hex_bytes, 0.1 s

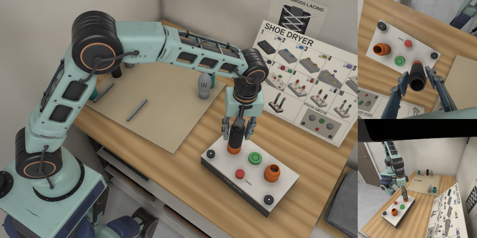R 149 796 527, 0 100 0, -100 0 1, 53. Base. Camera 1746, -3 81 59, 100 4 0

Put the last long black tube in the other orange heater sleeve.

8008027978008008009D9800800800
